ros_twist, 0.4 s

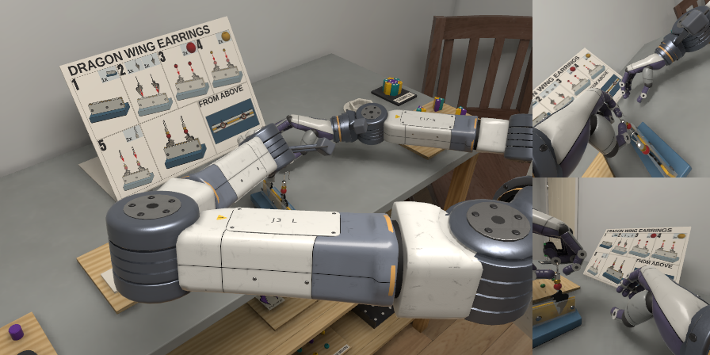R 684 114 54, 6 76 -64, 72 41 56, 30, tips 15 25 124, 21 69 125, 4 69 125, -12 70 122, -27 72 109. L 597 182 91, 27 -15 -95, -88 35 -31, 3, tips 18 -34 106, 18 -60 107, 7 -43 70, -10 -40 61, -22 -40 56. Base. Camera -148 599 715, 70 -39 -60, -48 -88 0

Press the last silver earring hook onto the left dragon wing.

right_twist: {linear: {x: 0.000, y: 0.000, z: 0.000}, angular: {x: 0.00, y: 0.00, z: 0.00}}
right_gripper: {position: 0.030}
right_thumb: {thumb_x: 0.000, thumb_y: 0.000, thumb_z: 0.000}
right_index: {index_x: 0.000, index_y: 0.000, index_z: 0.000}
right_middle: {middle_x: 0.000, middle_y: 0.000, middle_z: 0.000}
right_ring: {ring_x: 0.000, ring_y: 0.000, ring_z: 0.000}
right_little: {little_x: 0.000, little_y: 0.000, little_z: 0.000}
left_twist: {linear: {x: -0.002, y: 0.017, z: 0.084}, angular: {x: 0.00, y: 0.00, z: 0.00}}
left_gripper: {position: 0.003}
left_thumb: {thumb_x: 0.000, thumb_y: 0.000, thumb_z: 0.003}
left_index: {index_x: 0.000, index_y: 0.000, index_z: 0.000}
left_middle: {middle_x: 0.000, middle_y: 0.001, middle_z: 0.005}
left_ring: {ring_x: 0.000, ring_y: 0.001, ring_z: 0.006}
left_little: {little_x: 0.000, little_y: 0.000, little_z: 0.000}
cmd_vel: {linear: {x: 0.000, y: 0.000}, angular: {z: 0.000}}
